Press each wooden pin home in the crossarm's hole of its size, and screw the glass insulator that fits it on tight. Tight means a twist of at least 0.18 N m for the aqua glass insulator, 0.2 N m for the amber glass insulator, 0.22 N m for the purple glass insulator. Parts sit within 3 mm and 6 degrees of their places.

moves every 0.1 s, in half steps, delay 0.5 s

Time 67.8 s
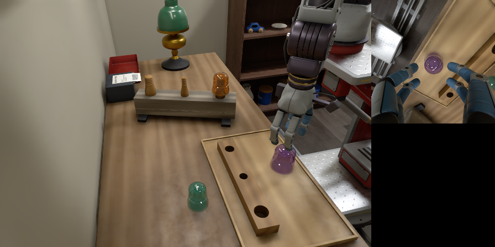C536 R564615386500600500433500426058t518463646i518537646m482537647r482463647e585465416

R500518500
R498534498
R497544496t500502500i500498500m500498500r500502500
R497552496t500505500i500495500m500495500r500505500
R500552500t500508500i500491500m500491500r500509500
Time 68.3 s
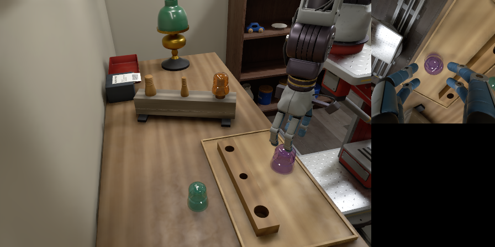C536 R564616386500600500433500426058t518463646i518537646m482537647r482463647e585466416

R502542502t500510500i500489500m500489500r500511500
R500526502t500501500i500498500m500498500r500502500
R498512500t500507498i500489497m500489497r500511497
Rt500517494i500475491m500476491r500525491
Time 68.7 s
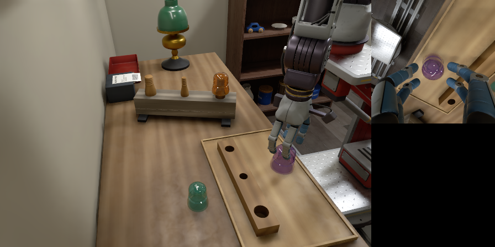C536 R563624386500600500433500426055t518465646i518535646m482535647r482465647e581472411

R500502500t500528490i500463484m500463484r500538484
Rt500527490i500463484m500465484r500537483
hold
R500496500500498502500r500536484
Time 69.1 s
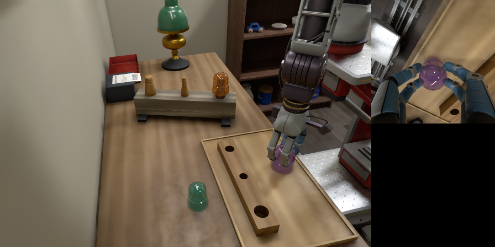C536 R563630386500600500433500426042t518470646i518529646m482528647r482471647e579477408

R500486500500492502500
R496472503500482500500
R487456510500470500500
R470444526500462500500
R450440546500458500500
